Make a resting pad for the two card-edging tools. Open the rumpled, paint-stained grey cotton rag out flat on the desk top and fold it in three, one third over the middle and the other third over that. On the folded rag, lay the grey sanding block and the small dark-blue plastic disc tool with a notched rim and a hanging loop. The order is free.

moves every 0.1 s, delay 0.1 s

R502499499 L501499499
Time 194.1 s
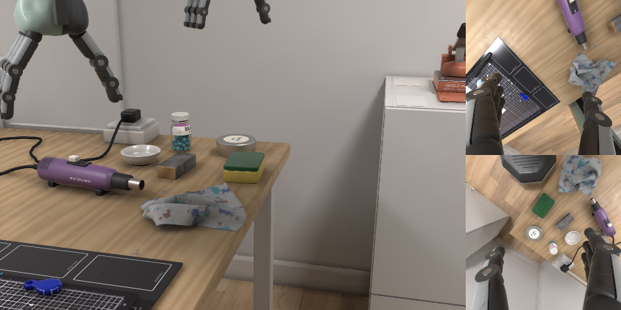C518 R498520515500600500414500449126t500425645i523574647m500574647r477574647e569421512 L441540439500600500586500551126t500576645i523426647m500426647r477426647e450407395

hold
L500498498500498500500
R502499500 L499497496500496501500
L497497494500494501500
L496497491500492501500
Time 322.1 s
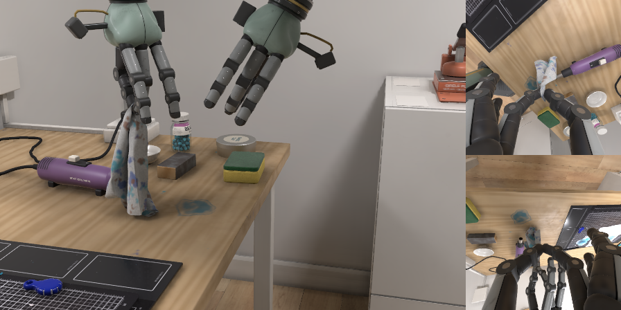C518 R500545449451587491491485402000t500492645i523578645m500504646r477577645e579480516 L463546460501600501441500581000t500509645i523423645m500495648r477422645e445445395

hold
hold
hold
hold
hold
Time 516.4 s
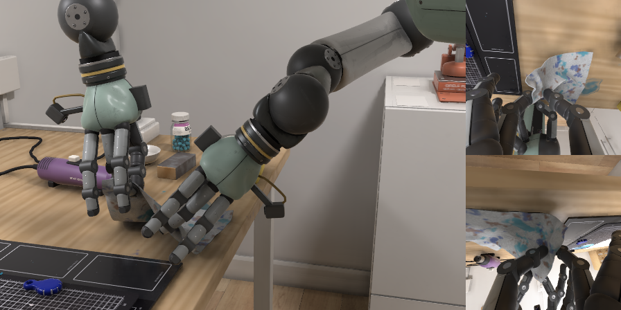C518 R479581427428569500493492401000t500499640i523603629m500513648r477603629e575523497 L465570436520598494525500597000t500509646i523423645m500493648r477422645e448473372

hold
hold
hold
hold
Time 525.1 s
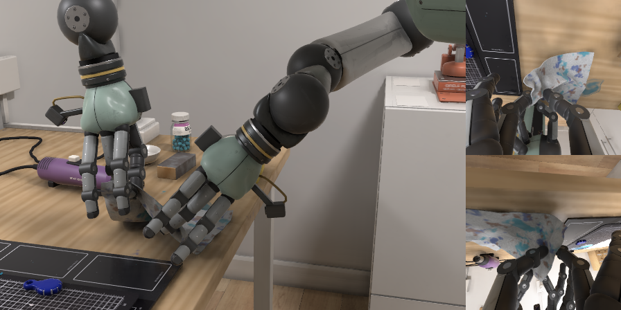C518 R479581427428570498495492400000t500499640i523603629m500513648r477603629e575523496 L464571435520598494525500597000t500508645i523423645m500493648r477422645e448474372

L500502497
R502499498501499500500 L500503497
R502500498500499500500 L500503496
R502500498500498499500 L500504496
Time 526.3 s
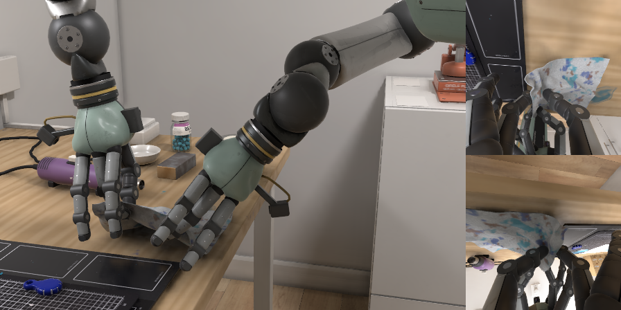C518 R480582425431572497500495400000t500499640i523603629m500513648r477603629e575524496 L462577431520598494525500597000t500508646i523423645m500493648r477422645e449475369

R502500498501498500500 L500503496
L500503497
R502500499500499499500 L500503497
R502500499500499499500 L500502497
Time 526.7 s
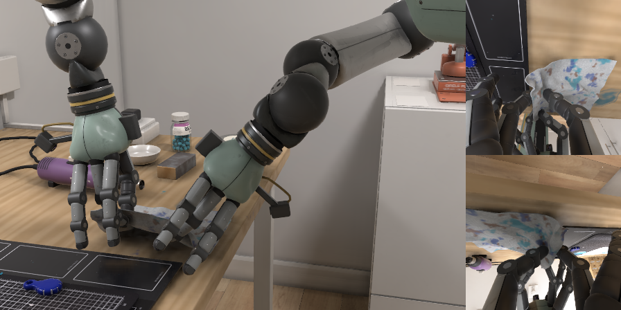C518 R481582425431573496502497400000t500499640i523603629m500513648r477603629e574524495 L462579429520598494525500597000t500508646i523423645m500493648r477422645e450475368

R502500498 L500502497
R502499498501499500500 L500502498
L500502498
hold
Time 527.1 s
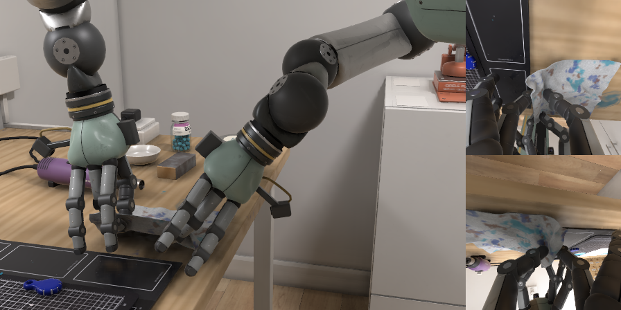C518 R481583424432573496504497400000t500499640i523603629m500513648r477603629e574524495 L461580428520598494525500597000t500508645i523423645m500493648r477422645e450476368

L501499499
R502499499
hold
hold
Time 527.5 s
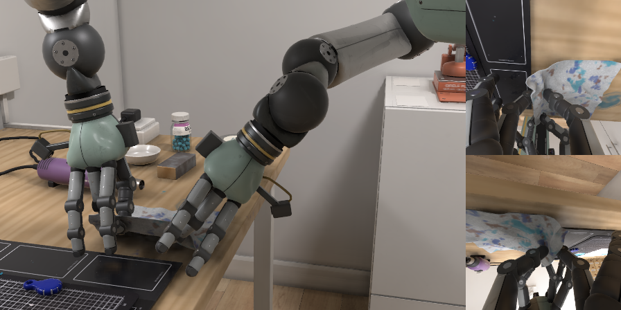C518 R481583424432573496504497400000t500499640i523603629m500513648r477603629e574524495 L461581428520598494525500597000t500508645i523423645m500493648r477422645e450476367

hold
hold
hold
hold
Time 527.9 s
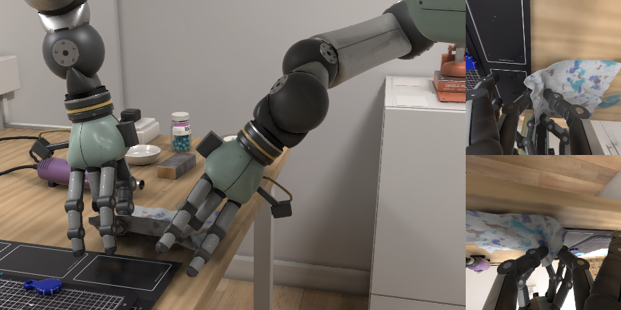C518 R481583424432573496504497400000t500499640i523603629m500514648r477603629e574524495 L461581428520598494525500597000t500508645i523423645m500493648r477422645e450476367

hold
hold
hold
hold
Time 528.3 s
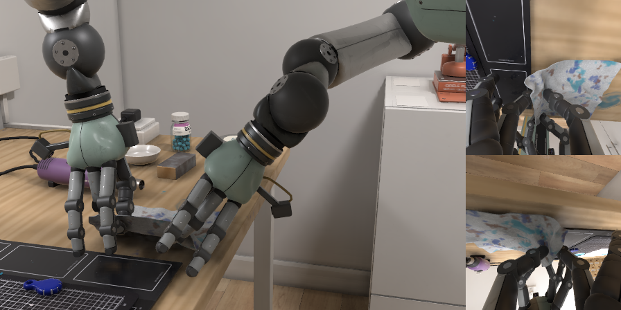C518 R481583424432573496504497400000t500499640i523603629m500514648r477603629e574524495 L461581428520598494525500597000t500508645i523423645m500493648r477422645e450476367

hold
hold
hold
hold
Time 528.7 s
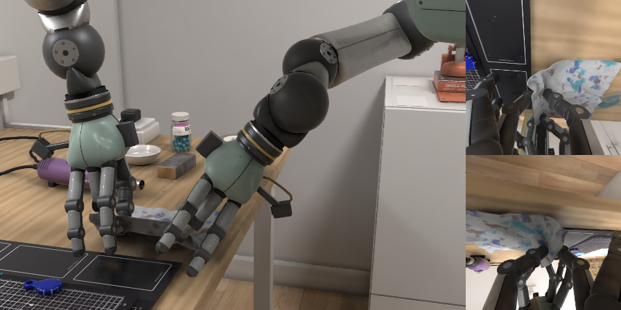C518 R481583424432573496504497400000t500499640i523603629m500514648r477603629e574524495 L461581428520598494525500597000t500508645i523423645m500493648r477422645e450476367

hold
hold
hold
hold
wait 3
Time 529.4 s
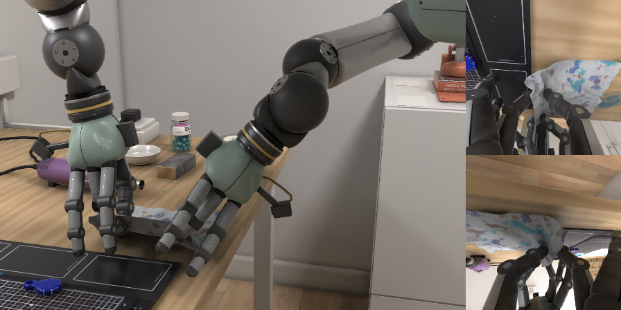C518 R481583424432573496504497400000t500499640i523603629m500514648r477603629e574524495 L461581428520598494525500597000t500508645i523423645m500493648r477422645e450476367

hold
Rt500500501
Rt500488505
Rt500488505
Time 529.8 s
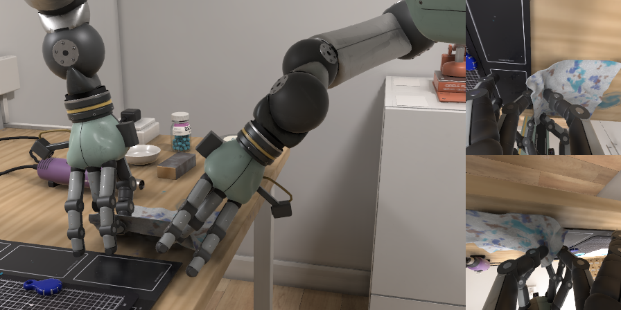C518 R481583424432573496504497400000t500497641i523603629m500513648r477603629e574524495 L461581428520598494525500597000t500508645i523423645m500493648r477422645e450476367

hold
hold
hold
hold
hold
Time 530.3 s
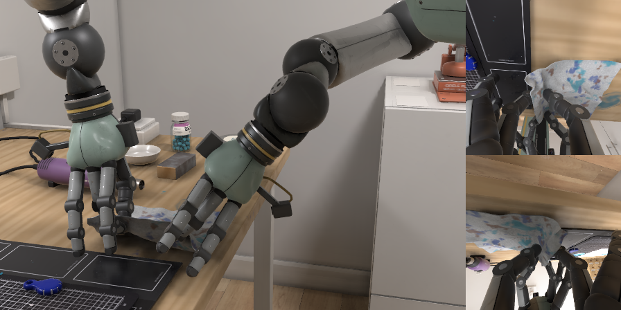C518 R481583424432573496504497400003t500488645i523603629m500508647r477603629e574524495 L461581428520598494525500597000t500508645i523423645m500493648r477422645e450476368

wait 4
R503500500
R504500500500500499500
R504499500
R505499500
R505500500
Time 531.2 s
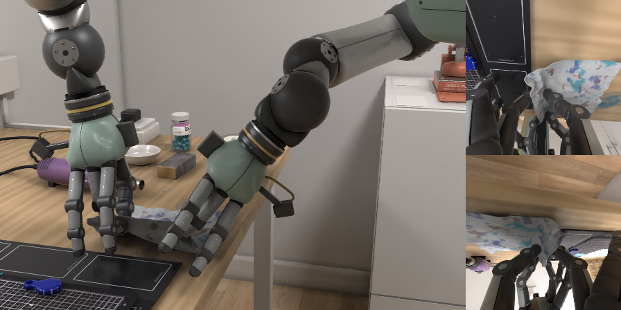C518 R482583424433574496504497400003t500488645i523603629m500508647r477603629e575524495 L461581428520598494525500597000t500508645i523423645m500493648r477422645e450476368

R505500499
R506499499500500499500
R506500499
R506500500
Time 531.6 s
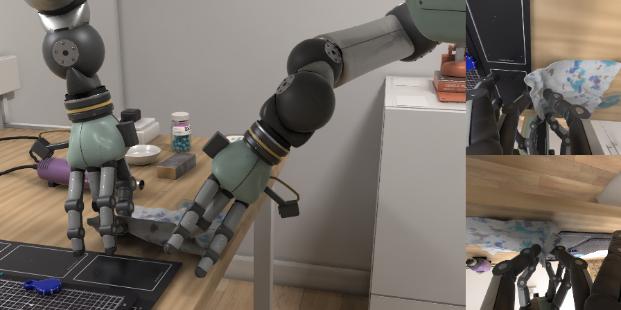C518 R484583424433575496503497400003t500488645i523603629m500508647r477603629e576525495 L461581428520598494525500597000t500508645i523423645m500493648r477422645e450476367

R506500500
R505499500
R505499500500500499500
R505499500
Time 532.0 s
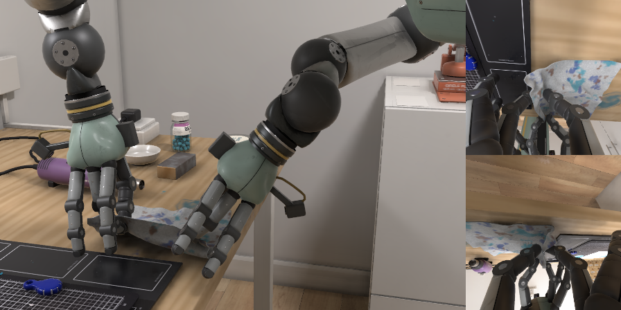C518 R486583424434575496503497400003t500488645i523603629m500508647r477603629e577526496 L461581428520598494525500597000t500508645i523423645m500493648r477422645e450476367

R505499500
R504500500
R504500500
R503499499
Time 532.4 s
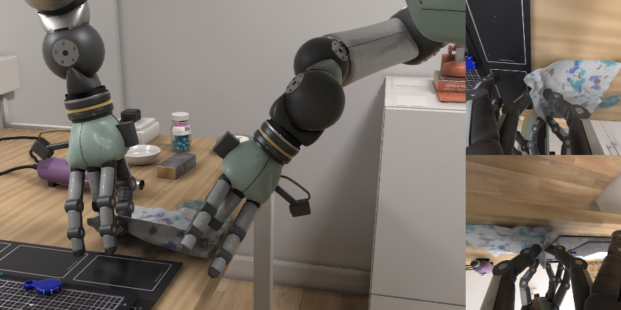C518 R488583424434575496503497400003t500488645i523603629m500508647r477603629e578526496 L461581428520598494525500597000t500508645i523423645m500493648r477422645e450476367

R503499499
hold
R501500500501500499500
hold
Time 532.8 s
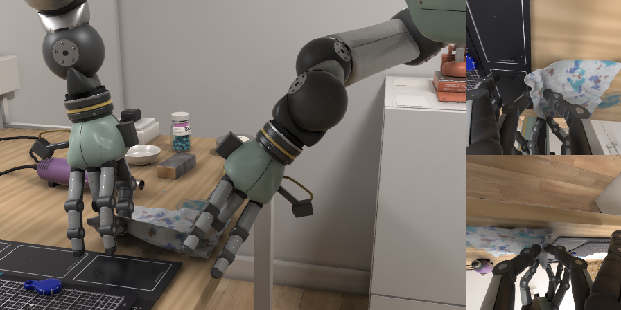C518 R488583424434575496503497400003t500488645i523603629m500508647r477603629e578527496 L461581428520598494525500597000t500508645i523423645m500493648r477422645e450476367

R501499500500500500500
hold
hold
hold
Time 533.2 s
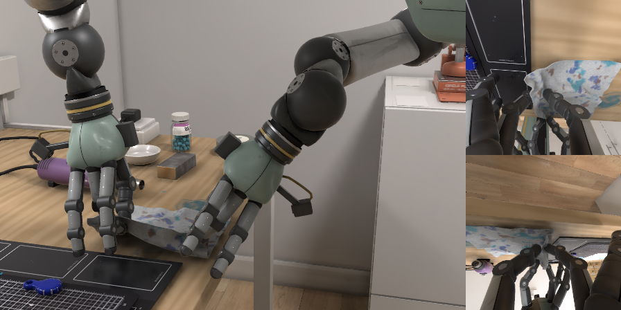C518 R488583424435576496503498400003t500488645i523603629m500508647r477603629e578527496 L461581428520598494525500597000t500508645i523423645m500493648r477422645e450476368

R501499499
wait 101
Rt500494500m500505500
Rt500491500m500506499
Rm500507500
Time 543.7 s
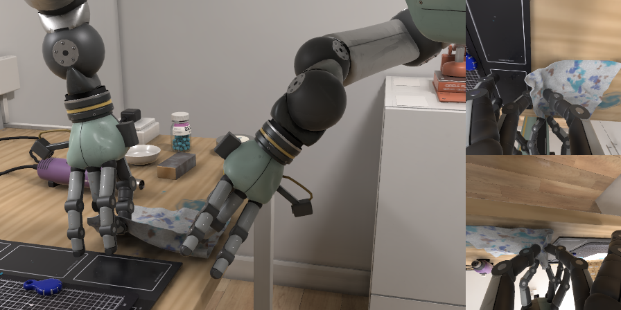C518 R488583424435576496503498400010t500484645i523603629m500512646r477603629e578527496 L461581428520598494525500597000t500508645i523423645m500493648r477422645e450476368

Rm500506500
hold
hold
hold
hold
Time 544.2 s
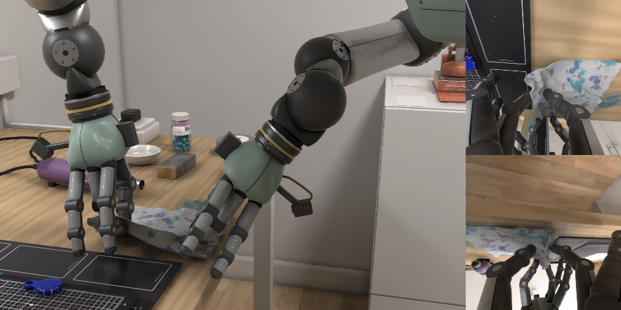C518 R488583424435576496503498400021t500479645i523603629m500517646r477603629e578527496 L461581428520598494525500597000t500508645i523423645m500493648r477422645e450476368

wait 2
R501501499
R501502499
R501503499
R501503499
R501502498
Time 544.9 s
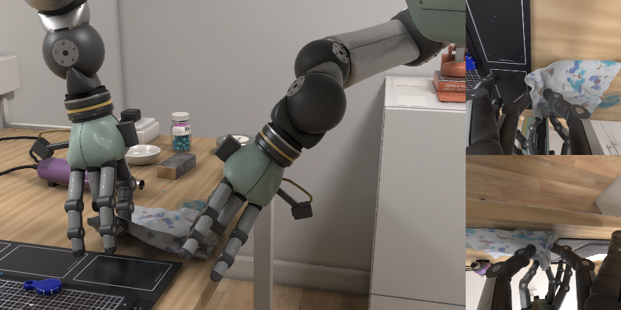C518 R488585424435576496503498400021t500479645i523603629m500517646r477603629e577527496 L461581428520598494525500597000t500508645i523423645m500493648r477422645e450476368

R501502498
R501503499
R501503499
hold
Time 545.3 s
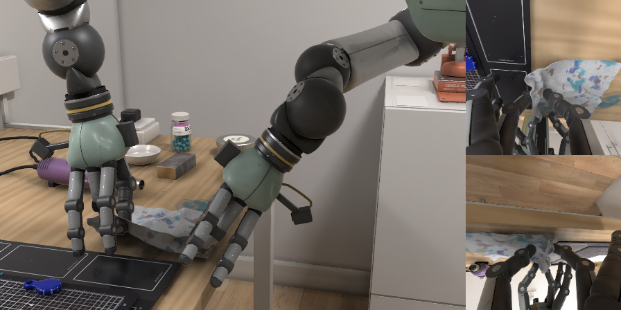C518 R488586423435576496503498400021t500479645i523603629m500517646r477603629e577527495 L461581428520598494525500597000t500508645i523423645m500493648r477422645e450476368

hold
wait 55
Rt500510500m500493500
Rt500515497
Rt500516496m500493500
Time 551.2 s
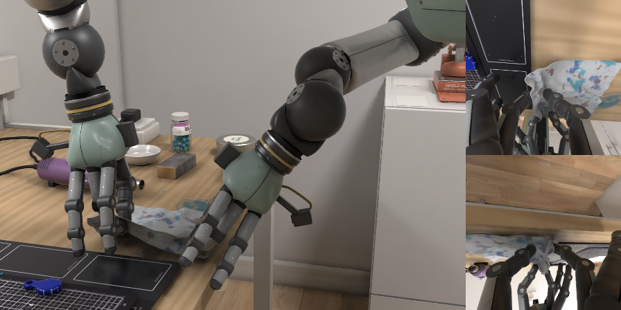C518 R488586423435576496503498400014t500483645i523603629m500514646r477603629e577527495 L461581428520598494525500597000t500508645i523423645m500493648r477422645e450476368

Rt500515495m500493499
hold
hold
hold
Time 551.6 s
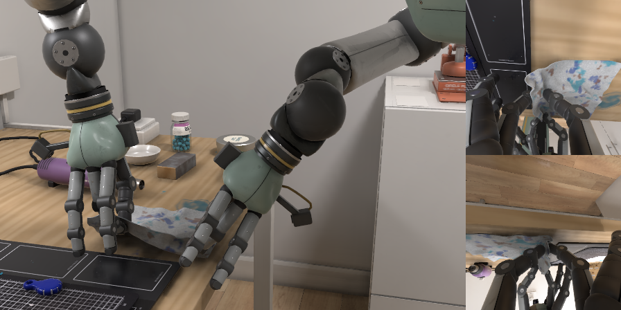C518 R488586423435576496503498400000t500495642i523603629m500512647r477603629e577527495 L461581428520598494525500597000t500508645i523423645m500493648r477422645e450476368

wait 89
R501498500
R501497500499500500500 L501499500
R501497500 L501499501499500500500
R501497500499500500500
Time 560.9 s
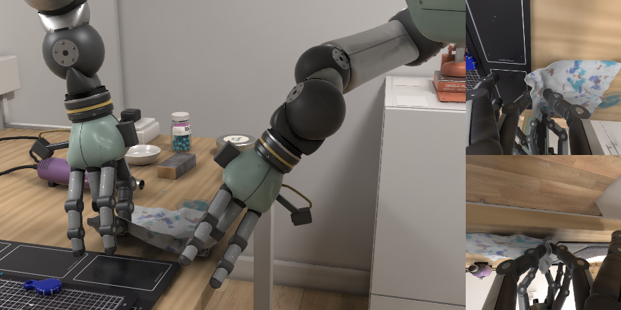C518 R488586423435576495503497400000t500496641i523603629m500512648r477603629e577527496 L461581428520598494525500597000t500508645i523423645m500493648r477422645e450476368

R502497500499500500500 L502498500499500501500
R502497500499500500500 L502498500498501501500
R502496500499500500500 L501498501
R501496501498501500500
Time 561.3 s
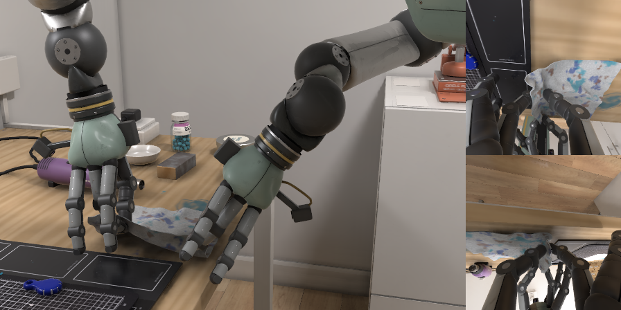C518 R488585423435576495503496400000t500496641i523603629m500512648r477603629e578527496 L461580428519598492526502597000t500508645i523423645m500493648r477422645e449476369

R501496501 L501499501499500500500
R501496501499500500500 L502499501498501500500
R501496501498500500500 L502498502498501501500
R502496502498500500500 L501498502498500501500
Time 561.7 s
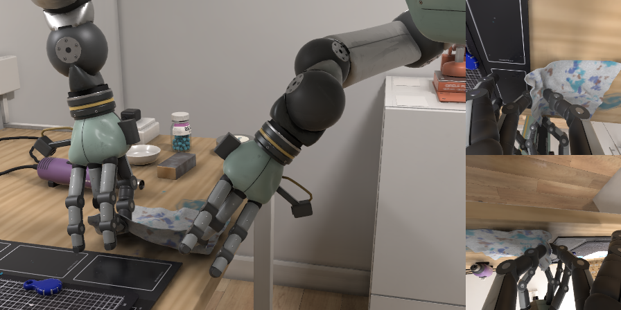C518 R488583424435576493503493400000t500496641i523603629m500512648r477603629e579528497 L461580429519598490527505596000t500508645i523423645m500493648r477422645e448475372

R502496502497500500500 L501498503497501501500
R502496503495500500500 L501499503495502501500
R502496505494501500500 L502499504494502501500
R502497505494501500500 L502499505494502501500
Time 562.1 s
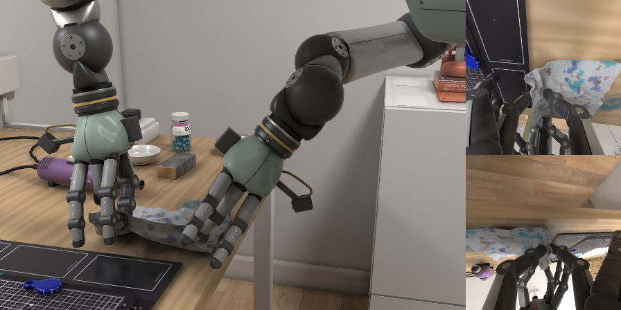C518 R488582425435576489502487401000t500496641i523603629m500512648r477603629e582528499 L461580430518597484529511595000t500508645i523423645m500493648r477422645e447475379

R502497505495500499500 L502499505495502502500
R503497505495500499500e505499507 L502499504495502502500
R503498505494500500500 L502499504494502501500
R502499506494501500500 L502500505494502501500
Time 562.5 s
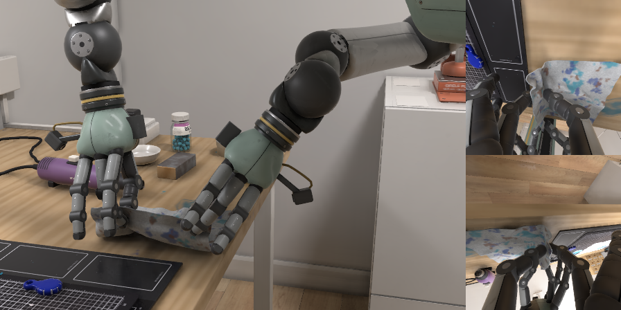C518 R489581427436575483501479402000t500496641i523603629m500512648r477603629e585528502 L462580432515596476531519593000t500508645i523423645m500493648r477422645e445475389

R502499506494501500500 L503500506494503502500e498498528
R503500506493500499500 L503500505493503502500e500495529
R503501506493500499500e509503506 L502500505493502502500e501495530
R503501506494501500500e510498505 L501500504493502501500e502497528
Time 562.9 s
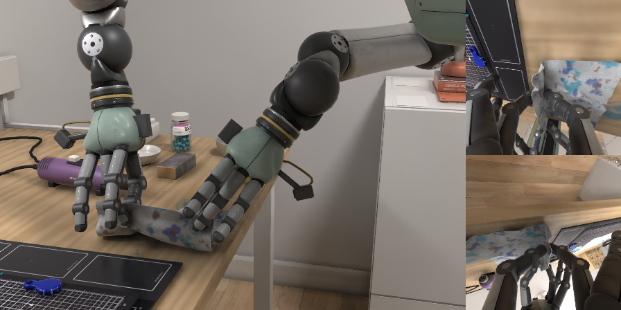C518 R490582430437574476500469405000t500496641i523603629m500512648r477603629e589531505 L462581434512593466534529590000t500508645i523423645m500493648r477422645e445474401

R502500505494501500500 L502501504494503501500e503496529
R503504505493501499500 L503503503494503502500e504499528
R502502505493500500500 L503501504494502502500e506498528
R502502504494500500500 L502501503494502501500e506497527
